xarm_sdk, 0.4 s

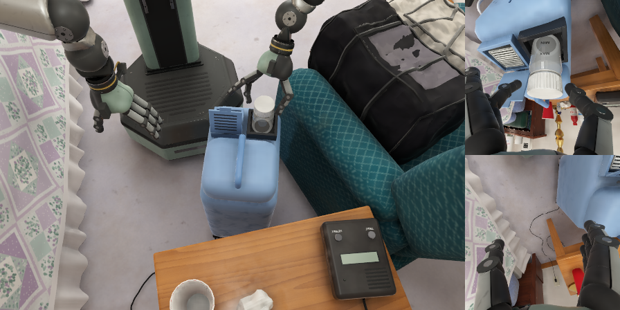R 480 -119 157, 14 4 -99, 25 97 7, 126, tips 0 -75 145, 23 74 147, 0 74 147, -23 74 147. L 444 241 91, 44 -35 -83, 63 78 0, 72, tips 0 47 145, 23 -97 134, 0 -43 146, -23 -94 135. Camera 966 53 879, -44 8 -90, 21 98 -2
right.set_servo_cartesian([480.5, -118.6, 157.2, 176.0, 7.0, 164.8])
right.set_gripper_position(850)
right.move_thumb(0.0, -75.3, 145.1)
right.move_index(23.0, 73.6, 146.7)
right.move_middle(0.0, 73.6, 146.7)
right.move_ring(-23.0, 73.6, 146.7)
left.set_servo_cartesian([443.7, 241.2, 90.8, 179.9, 34.2, 141.2])
left.set_gripper_position(486)
left.move_thumb(0.0, 47.3, 144.8)
left.move_index(23.0, -97.1, 133.8)
left.move_middle(0.0, -42.5, 146.5)
left.move_ring(-23.0, -94.3, 135.4)

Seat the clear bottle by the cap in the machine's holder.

right.set_servo_cartesian([480.5, -118.5, 157.2, 175.9, 7.0, 164.8])
left.set_servo_cartesian([432.1, 254.3, 133.4, 179.8, 32.6, 141.3])
left.set_gripper_position(532)
left.move_thumb(0.0, 51.9, 144.8)
left.move_index(23.0, -102.3, 129.2)
left.move_middle(0.0, -46.9, 146.5)
left.move_ring(-23.0, -102.5, 129.6)
